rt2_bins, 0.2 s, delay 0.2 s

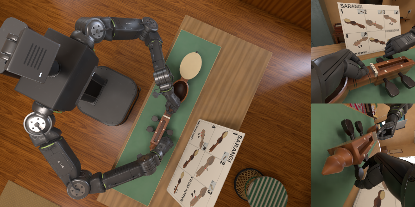R 585 -86 52, 47 7 -88, -13 99 1, 24, tips 12 14 104, 13 64 105, 6 37 62, -8 34 55, -18 33 49. L 515 65 88, 3 -65 -76, -100 -3 -2, 0, tips 16 -36 103, 14 -44 104, 6 -38 53, -8 -36 47, -18 -35 43. Base. Camera 484 0 1095, -5 7 -100, 90 44 -1

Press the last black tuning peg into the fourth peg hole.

0 135 128 127 125 158 120 182 128 129 128 128 127 128 128 128 128 128 128 128 128 127 129 128 128 128 128 128 128 255 128 128 128 128 128 128 128 128 128 128 128 128 128 128 128 128 128 128
